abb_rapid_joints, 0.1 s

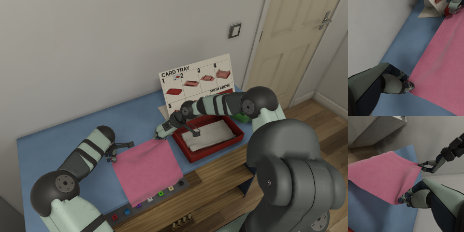R joints 133 3 10 89 -24 -20 -80, 586 -66 149, 37 -8 -92, 4 100 -7, 0, tips 8 46 101, 17 37 104, 4 59 105, -11 46 102. L joints 124 22 46 86 47 -12 -31, 588 155 137, -20 2 -98, -97 11 20, 0, tips 13 -34 105, 19 -43 106, 3 -39 106, -11 -39 102. Torso joints 766. Base. Camera 8 190 911, 63 -33 -71, -46 -89 0
T_ROB_R: MoveAbsJ [133.4,3.2,9.8,88.7,-23.8,-20.4,-80.2], vmax, fine, tool0;
T_ROB_R: g_MoveTo 0.0;
T_ROB_R: Set_thumb [8.3,46.4,101.3];
T_ROB_R: Set_index [17.1,36.7,103.5];
T_ROB_R: Set_middle [3.7,59.2,104.8];
T_ROB_R: Set_ring [-10.6,45.7,102.3];
T_ROB_L: MoveAbsJ [123.9,21.6,46.2,85.7,47.3,-12.1,-30.6], vmax, fine, tool0;
T_ROB_L: g_MoveTo 0.0;
T_ROB_L: Set_thumb [13.3,-34.5,105.2];
T_ROB_L: Set_index [19.2,-43.0,105.8];
T_ROB_L: Set_middle [3.3,-39.4,106.2];
T_ROB_L: Set_ring [-10.6,-38.6,102.0];
Set_torso [766.4];
Set_base [0.0,0.0,0.0];

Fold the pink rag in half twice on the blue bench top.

T_ROB_R: MoveAbsJ [129.8,2.8,9.6,83.9,-23.9,-19.8,-81.1], vmax, fine, tool0;
T_ROB_R: Set_thumb [13.2,47.4,101.4];
T_ROB_R: Set_index [17.5,35.7,103.5];
T_ROB_R: Set_middle [3.7,59.2,104.9];
T_ROB_L: MoveAbsJ [121.1,19.3,45.2,79.3,45.6,-13.9,-32.7], vmax, fine, tool0;
T_ROB_L: Set_thumb [13.8,-51.6,98.8];
T_ROB_L: Set_index [16.5,-31.3,101.0];
T_ROB_L: Set_middle [4.0,-34.5,103.2];
T_ROB_L: Set_ring [-10.6,-38.9,102.3];
Set_base [-0.2,0.0,0.0];
